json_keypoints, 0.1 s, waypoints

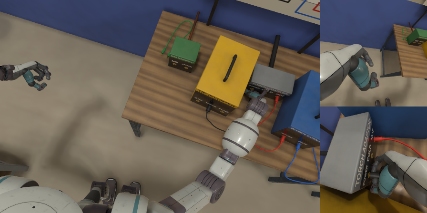R 735 -725 42, 71 33 -62, -13 -81 -58, 6, tips 19 39 130, 35 76 136, 9 56 78. L 540 320 271, -28 -61 -74, -91 -7 40, 13, tips 24 -35 133, 26 -82 135, 9 -55 93. Base. Camera 195 -239 1381, 27 1 -96, 14 -99 3
{"right": {"points": [650.2, -764.9, 116.8, 736.9, -714.6, 49.4, 733.5, -735.9, 34.3], "thumb": [19.2, 39.2, 130.3], "index": [34.9, 76.1, 136.1], "middle": [8.7, 55.7, 77.8]}, "left": {"points": [573.8, 392.4, 360.4, 524.9, 318.5, 277.7, 555.0, 320.8, 264.4], "thumb": [24.4, -34.7, 133.5], "index": [25.9, -81.7, 135.4], "middle": [8.8, -54.6, 93.0]}, "base": [0.0, 0.0, 0.000]}

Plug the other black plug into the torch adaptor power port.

{"right": {"points": [658.6, -765.0, 116.5, 744.5, -716.3, 47.7, 742.2, -732.5, 36.2], "thumb": [26.3, 57.6, 123.6], "index": [30.7, 56.4, 124.7], "middle": [8.7, 55.4, 78.0]}, "left": {"points": [575.9, 392.3, 359.5, 526.8, 318.5, 276.9, 556.9, 320.8, 263.5]}, "base": [0.0, -0.1, 0.000]}
